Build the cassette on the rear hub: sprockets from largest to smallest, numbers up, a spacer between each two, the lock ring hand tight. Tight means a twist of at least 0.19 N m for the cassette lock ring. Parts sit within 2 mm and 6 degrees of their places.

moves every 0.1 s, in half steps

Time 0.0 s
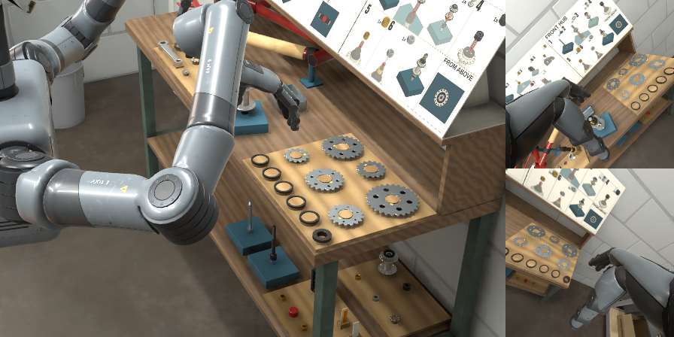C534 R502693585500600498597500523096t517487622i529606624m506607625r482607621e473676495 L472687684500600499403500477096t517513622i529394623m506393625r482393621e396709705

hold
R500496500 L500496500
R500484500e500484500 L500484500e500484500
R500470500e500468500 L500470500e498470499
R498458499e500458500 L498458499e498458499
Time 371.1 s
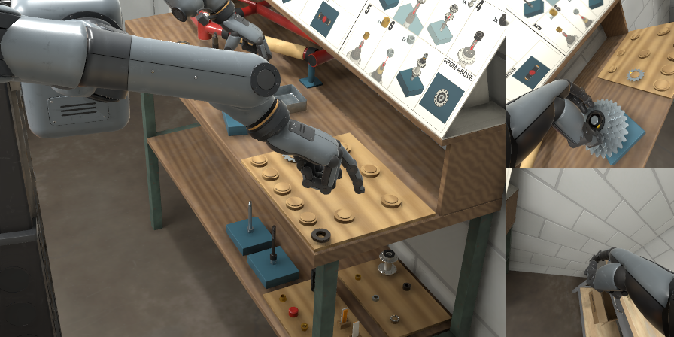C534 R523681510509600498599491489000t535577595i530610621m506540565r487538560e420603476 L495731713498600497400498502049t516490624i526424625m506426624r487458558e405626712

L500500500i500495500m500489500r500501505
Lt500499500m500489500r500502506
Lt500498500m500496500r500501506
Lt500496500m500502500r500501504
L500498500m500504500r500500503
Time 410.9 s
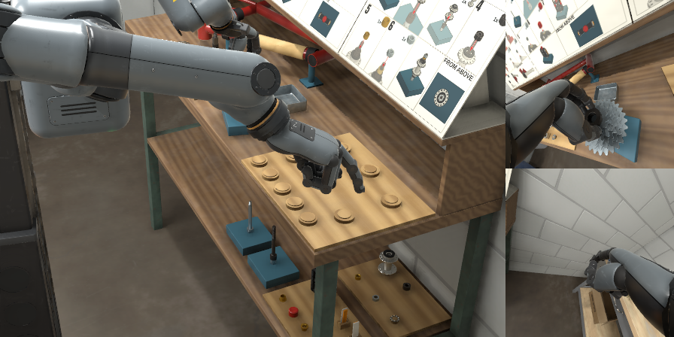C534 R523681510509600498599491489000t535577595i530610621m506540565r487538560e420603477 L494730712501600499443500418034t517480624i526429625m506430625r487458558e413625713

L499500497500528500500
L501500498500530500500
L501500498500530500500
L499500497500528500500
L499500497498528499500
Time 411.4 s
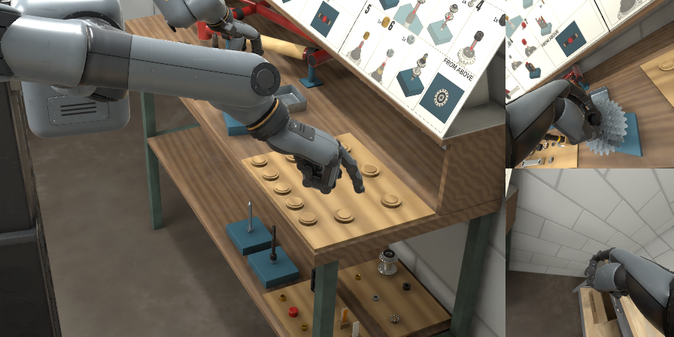C534 R523681510509600498599491489000t535577595i530610621m506540565r487538560e420603477 L494730712500600499424500435033t517480624i526429625m506430625r487458558e409624712

L501500498498528499500
L501500498500528500500
L499500497500528500500
L499500497500528500500
L501500498500528500500
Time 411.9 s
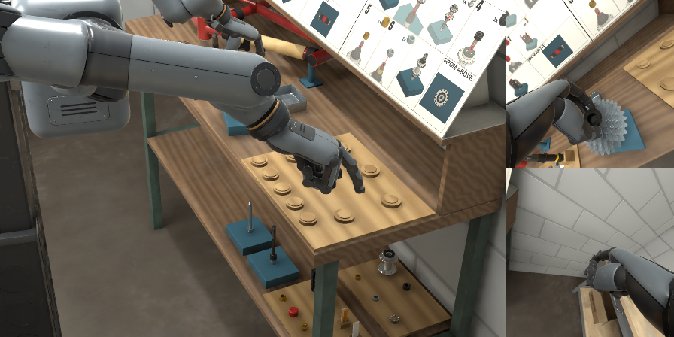C534 R523681510509600498599491489000t535577595i530610621m506540565r487538560e420603477 L494730712500600499409500458033t517480624i526430625m506430624r487458558e406623712

L501500498500526500500
L500500500498522499500
L500500500499520502500
L500500500499514502500
L500500500500510500500
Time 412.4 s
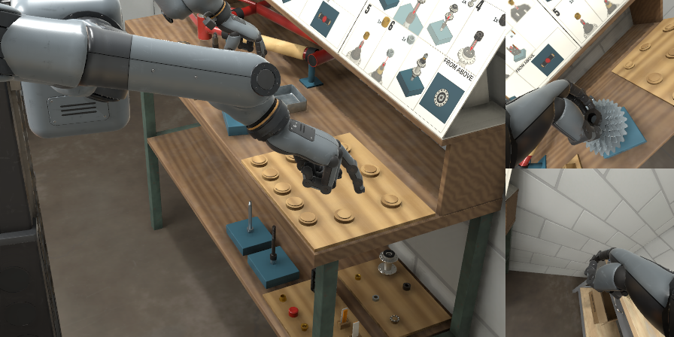C534 R523681510509600498599491489000t535577595i530610621m506540565r487538560e420603477 L494730712499600499403499474034t517480624i526430625m506430624r487458558e405623712

hold
hold
hold
Lt499493499m500504499r500500499
L498500499500504500500t499492499
L498500499500510500500
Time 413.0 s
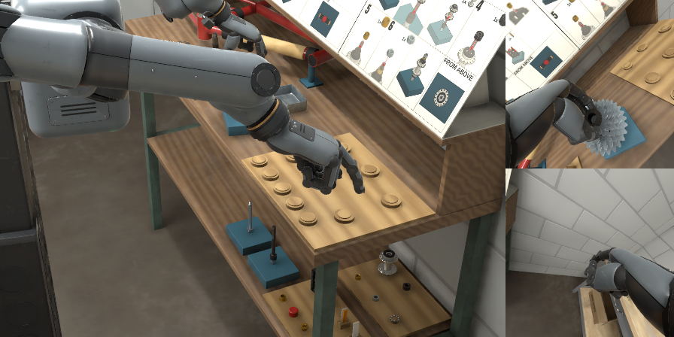C534 R523681510509600498599491489000t535577595i530610621m506540565r487538560e420603477 L494730712500600499402499478033t516480624i526430625m506430624r487458558e405623711

L500500500500516500500i500506499r500500499
L500500500500522500500t501492499
L500500500500528500500
L500500500500534500500
L500500500500536500500
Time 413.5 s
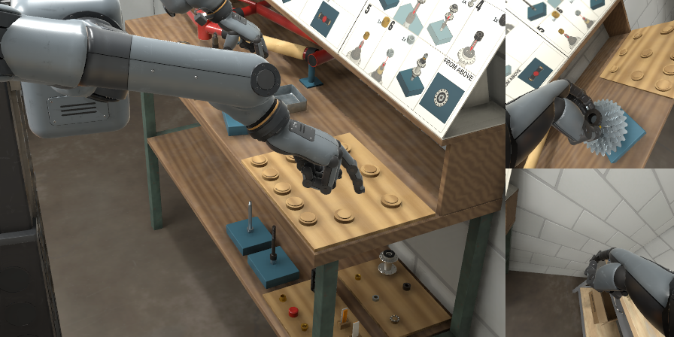C534 R523681510509600498599491489000t535577595i530610621m506540565r487538560e420603477 L494730712499600499400499500033t516480624i526430625m506431624r487458557e406623712

L500500500498536499500
L500500500498536499500e505514504
L500500500500536500500
L500500500500536500500
L500500500500538500500
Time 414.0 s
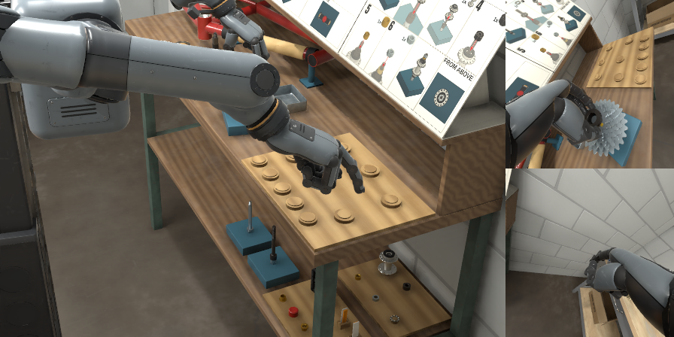C534 R523681510509600498599491489000t535577595i530610621m506540565r487538560e419604477 L494730713499600499407500537033t517480624i526430625m506431624r487458557e408626712

L500500500500538500500
L500500500500536500500
L500500500500536500500
L500500500500536500500
L500500500499536502500
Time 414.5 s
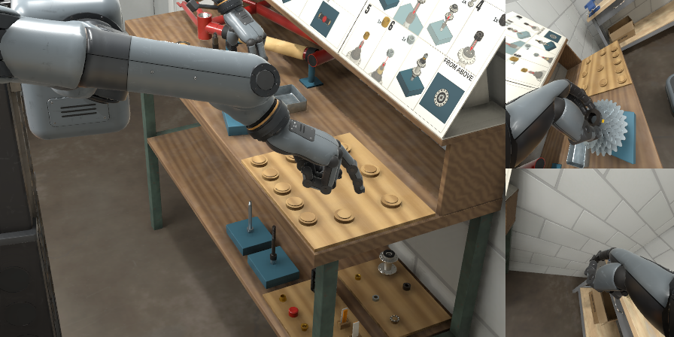C534 R523681510509600498599491489000t535577595i530610621m506540565r487538560e419604477 L494730713499600499426500567033t517480624i526430625m506431624r487458557e412629714

L498500499499536502500
L498500499500536500500
L500500500500536500500
L500500500500536500500
L500500500500536500500
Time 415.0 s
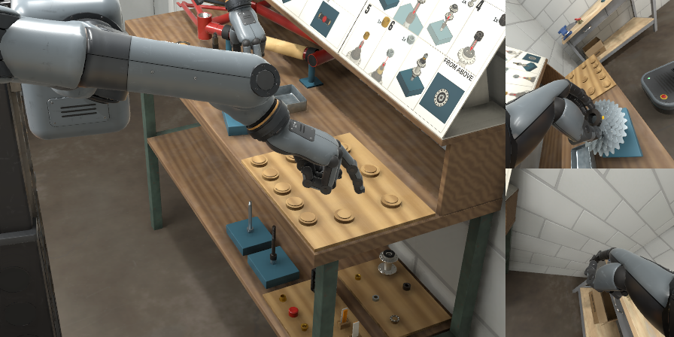C534 R523681510509600498599491489000t535577595i530610621m506540565r487538560e419604477 L494730713499600500450500587033t517480624i526430625m506431624r487458557e418633714

L500500500500536500500
L498500499500538500500
L498498499502538501500
L499498502502536501500
L499500502499536502500
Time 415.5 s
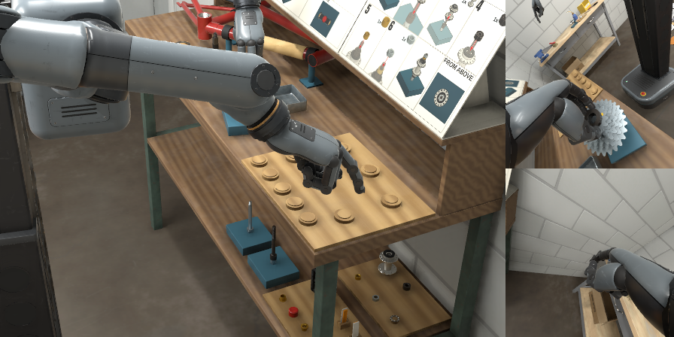C534 R523681510509600498599491489000t535577595i530610621m506540565r487538560e419604477 L494730713499600501486499599033t517480624i526430625m506430625r487458557e425636714

L499498502499536502500
L500498500500536500500
L500500500500536500500
L498500499500534500500
L498498499502528501500
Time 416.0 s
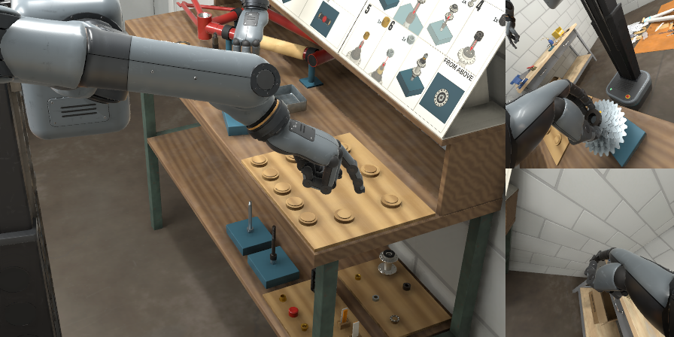C534 R523681510509600498599491489000t535577595i530610621m506540565r487538560e419604477 L494730713499600501519500598033t517480624i526431625m506430625r487458557e432639714

L498498499502520501500
L500500500500514500500
L500498500500508500500
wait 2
L500500500t501493499i500504499m500503499
Lt500498500i500501500m500501500
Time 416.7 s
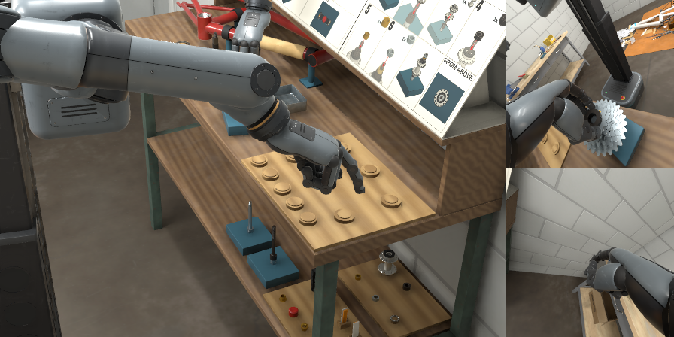C534 R523681510509600498599491489000t535577595i530610621m506540565r487538560e419604477 L494730713499600501528499596035t517481624i526430625m506430625r487458557e434640713

Lt500501500i500499500m500499500
Lt500501500i500499500m500499500
Lt500502500i500498500m500498500
Lt500502500i500498500m500497500
Lt500505500i501494500m500494500r500501501
Lt500502500r500501505
Lt500500499r500501505
Lt500498500r500501506
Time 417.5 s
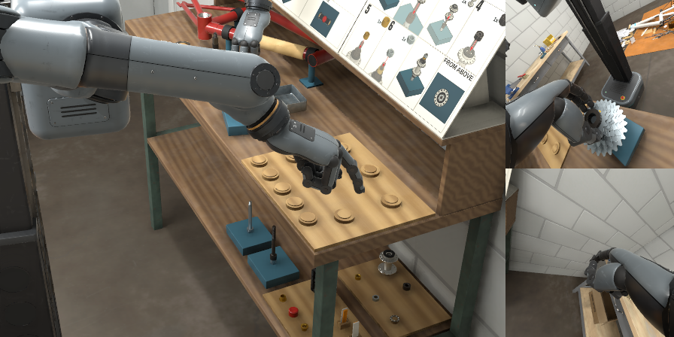C534 R523681510509600498599491489000t535577595i530610621m506540565r487538560e419604477 L494730713499600501528499596045t517485624i526423625m506423625r487459561e434640713

Lt500501500i500498500m500498500r500501505
L500496500500496500500t500505500i501494500m500494500
L500494500498488499500r500500502
L500496500498476499500r500500501
L498498499500466500500r500500501
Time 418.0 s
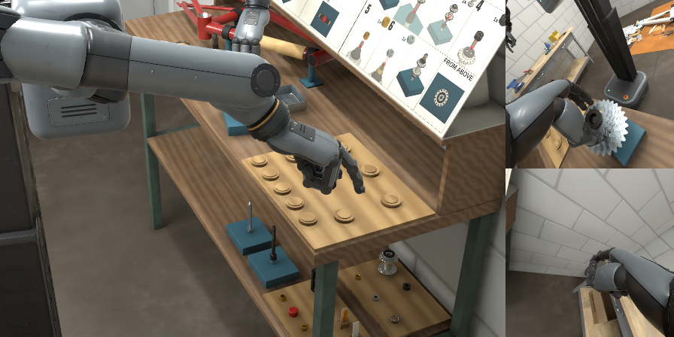C534 R523681510509600498599491489000t535577595i530610621m506540565r487538560e419604477 L494729713499600500518500598055t517488624i527417625m506417625r487460566e432639713

L498498499500452500500
L500498500500440500500
L500500500500436500500
L500500500498436499500
L500500500499436497500
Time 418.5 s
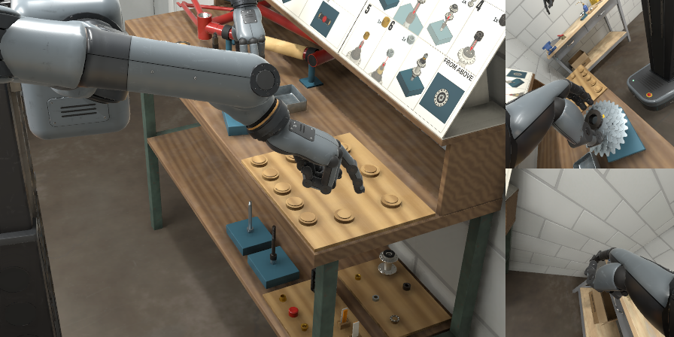C534 R523681510509600498599491489000t535577595i530610621m506540565r487538560e419604477 L494729713498600500465500594056t517489623i527417625m506417625r487460567e421635715

L499502502501436498500
L499500502500434500500
L500500500500434500500
L500500500501436498500
L499500502501436498500
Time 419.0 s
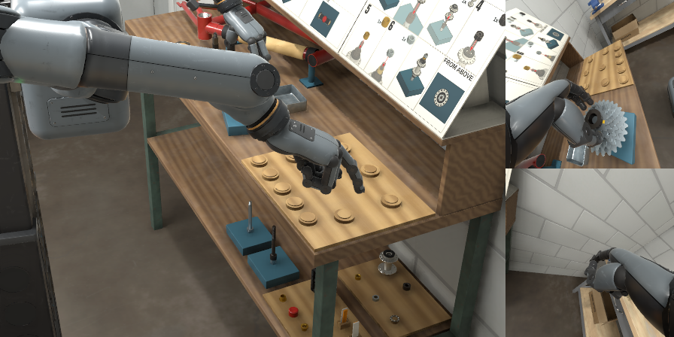C534 R523681510509600498599491489000t535577595i530610621m506540565r487538560e419604477 L494729713499600499417499556056t517489623i527417625m506417625r487460567e410628713

L499500502501436498500
L498502499500436500500
L501500498500436500500
L501498498501436498500
L501498498501436498500
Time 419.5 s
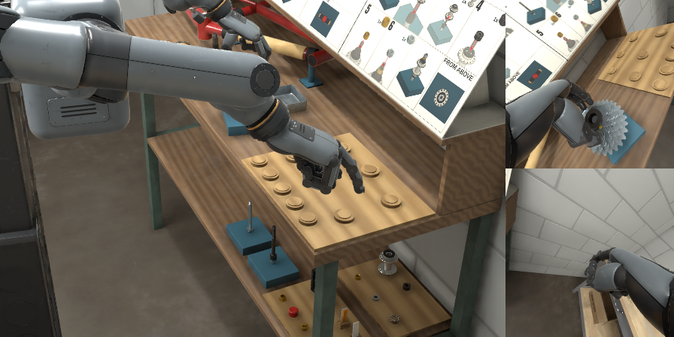C534 R523681510509600498599491489000t535577595i530610621m506540565r487538560e419604477 L494729712500600498400500498056t517489623i527417625m506417625r487460567e404623711

L500500500500436500500
L500500500501436503500
L501500498502438501500
L501500498502438501500
L500500500500436500500
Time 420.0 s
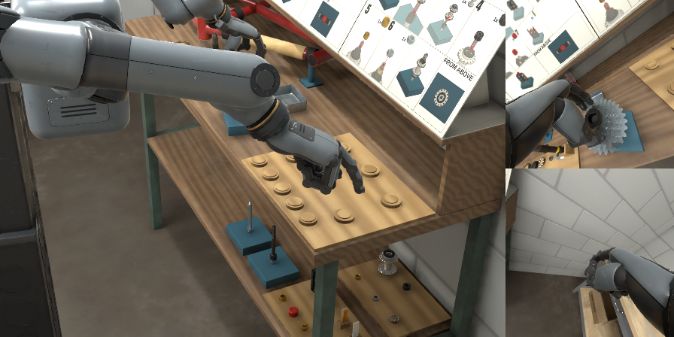C534 R523681510509600498599491489000t535577595i530610621m506540565r487538560e419604477 L494729712501600498416500446056t517489623i527417625m506417625r487460567e406624712

L501498498500436500500
L503498499502436501500
L504500497502436501500
L502500496502438501500
L502498496502448501500
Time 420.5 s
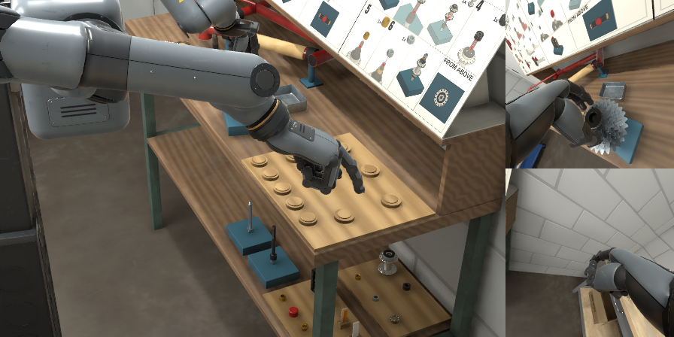C534 R523681510509600498599491489000t535577595i530610621m506540565r487538560e419604477 L494729712502600499467500405056t517489623i527417625m506417625r487460567e414631714

L503500499500460500500t500497500i500502500m500503500
L503502499500472500500i500500499m500501500
L502504501499480502500t501493500i500502500m500503500r500500498
L502504501t500498500i500503500r500500501
L503502499500498500500t500497500m500503499r500499500
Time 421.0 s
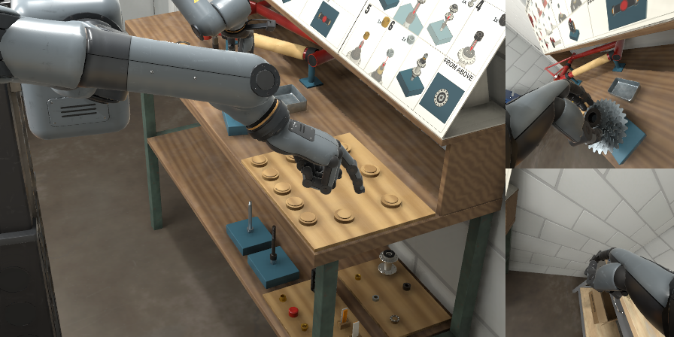C534 R523681510509600498599491489000t535577595i530610621m506540565r487538560e419604477 L494729712501600499492499400048t517484624i527419625m506420625r487460566e419634715

Lt500502500m500501500r500500501
hold
Lt500499500i500503500m500502500
L499500502t500497500i500502500m500502500
Lt500493499i500503499m500503499r500500497
Lt500496500i500505500m500504500r500500499
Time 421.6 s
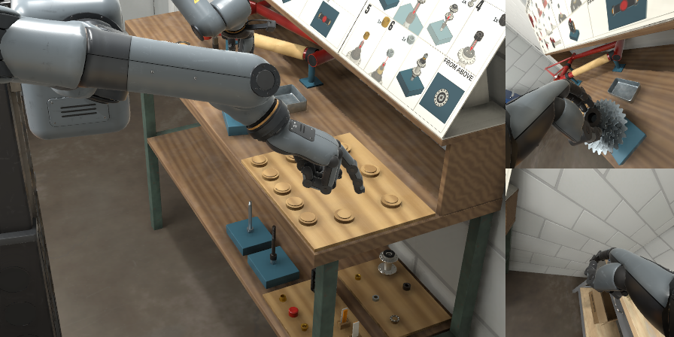C534 R523681510509600498599491489000t535577595i530610621m506540565r487538560e419604477 L494729712501600499492500400040t517481623i526424624m506424624r487460565e419634715

Lt500496500m500505500r500500501
Lt500497500i500504500
Lt500497500i500505500m500505500
Lt500502500i500501500m500505500
Lm500505500
L500502500500504500500t500496500i500502500m500500499r500500499
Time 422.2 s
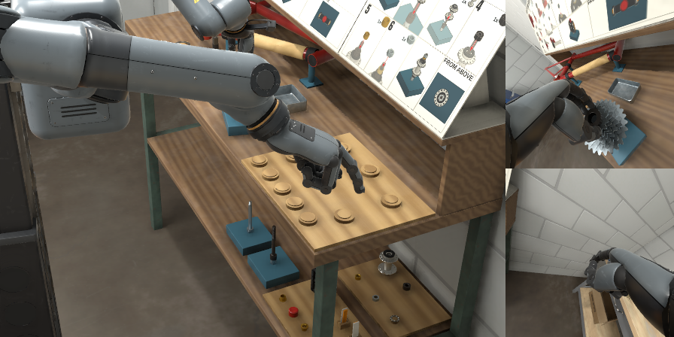C534 R523681510509600498599491489000t535577595i530610621m506540565r487538560e419604477 L494729712501600500492500400036t517481623i526427625m506430625r487460567e419634715

L501502498500512500500t500492499i500504499m500501499r500500497
L499500497500522500500t500495499i500503499m500500499
L500500500500530500500t500496499i500503499m500502499r500500497
L500500500500536500500t500495499i500504499m500503499r500500497
L498500499500542500500t500494500m500504500r500500497
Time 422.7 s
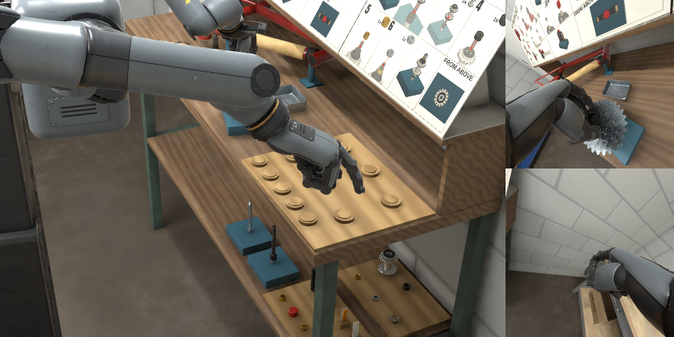C534 R523681510509600498599491489000t535577595i530610621m506540565r487538560e419604477 L494730712501600500470500405033t517479623i526428624m506430624r487460563e415632714

L498500499501544498500m500503500r500500497
L500500500501544498500t500494499
L501500498498544499500t500493499i500505500m500503499r500499498
L500500500498544499500t500494499i500504500r500499498
L500500500500544500500
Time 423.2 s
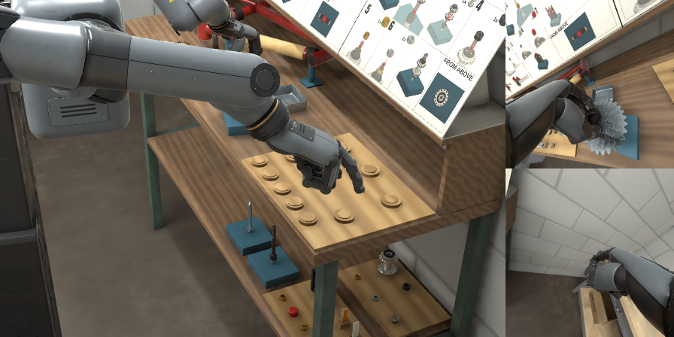C534 R523681510509600498599491489000t535577595i530610621m506540565r487538560e419604477 L494730712501600499434500425033t517478624i526428625m506430624r487459559e408627713

L501500498500544500500r500499499
L501502498500544500500
L500500500498546499500
L500500500498544499500
L502500501500544500500
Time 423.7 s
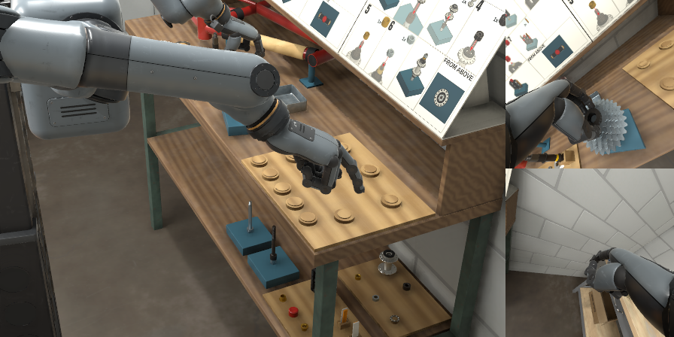C534 R523681510509600498599491489000t535577595i530610621m506540565r487538560e419604477 L494730712501600499409500459033t517478624i526428625m506430624r487458558e405624712

L502500501500544500500
L502500501498544499500
L502500501500544500500
L503500499500544500500
L503500499500544500500
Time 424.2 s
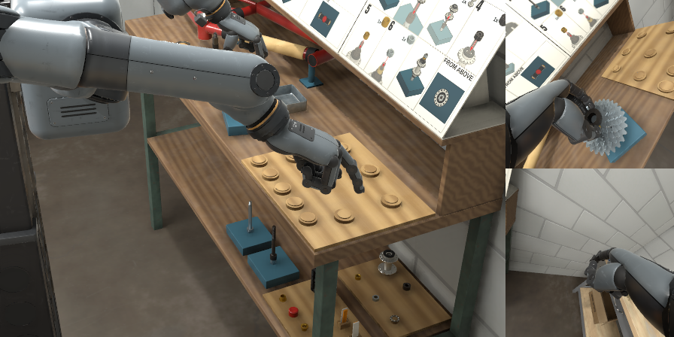C534 R523681510509600498599491489000t535577595i530610621m506540565r487538560e419604477 L494730712500600499400500496033t517479624i526429625m506430624r487458558e404624712

L500500500499544502500
L500500500499544502500t500492498i500504499r500500499
L500500500498544499500
L500500500498544499500t500493499i500503500
L500500500500544500500i500503499
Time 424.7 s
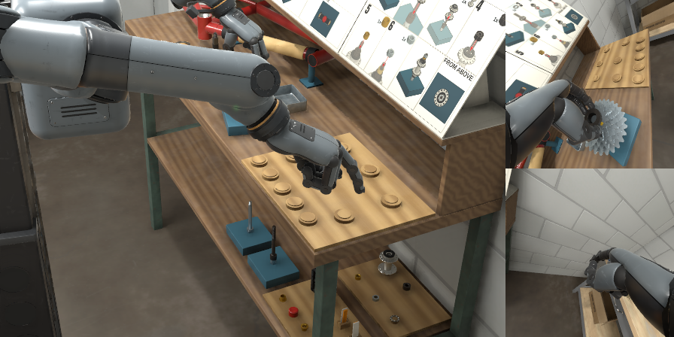C534 R523681510509600498599491489000t535577595i530610621m506540565r487538560e419604477 L494730713500600499407500538033t517479623i526429625m506430624r487458557e408627713

L501500498500544500500r500500501
L501500498500544500500e514526507
L501500498500544500500
L498500499499544502500t500492499
L500498500499544502500t500493499i500503500m500502500
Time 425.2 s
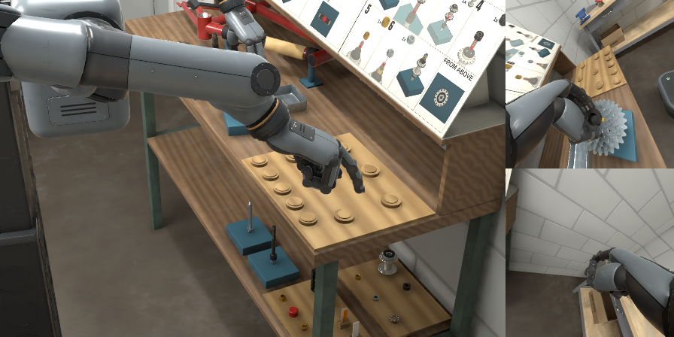C534 R523681510509600498599491489000t535577595i530610621m506540565r487538560e420603477 L494730713499600499431500572033t517479624i526429624m506430624r487458558e412633714

L500500500500544500500
L500500500500544500500
L501498498500544500500t500493499i500504499m500503499
L501498498500544500500
L501500498500544500500i500503499
